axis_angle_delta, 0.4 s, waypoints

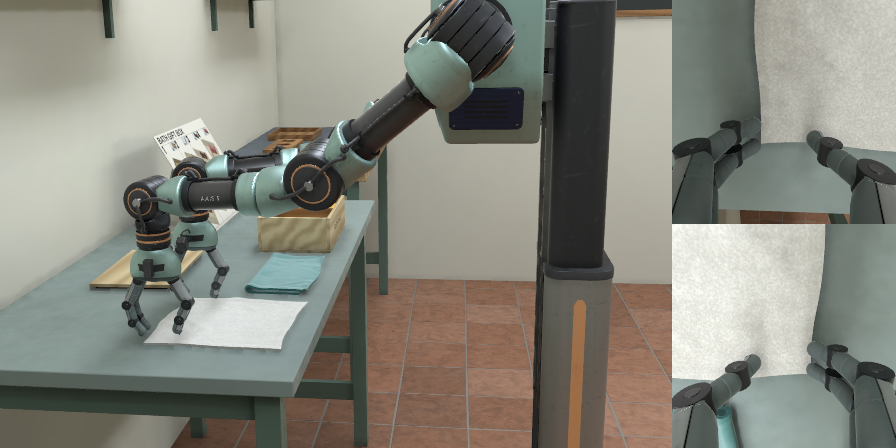R 608 -91 32, 0 0 -100, 100 1 0, 45, tips 0 -32 146, 12 31 147, -12 30 147. L 616 109 32, 0 0 -100, -100 -1 0, 45, tips 0 31 145, 12 -30 147, -12 -31 147. Base. Camera 83 1461 563, 15 -96 -24, -99 -15 -2

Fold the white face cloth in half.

right position: -0.4 -0.3 -1.2; gripper: 4.5; thumb: 0.0 -0.1 0.0; index: 0.0 0.0 0.0; middle: 0.0 0.0 0.0
left position: -0.5 -0.1 -1.1; gripper: 4.5; thumb: 0.0 0.1 0.0
base: 0.0 0.0 0.0
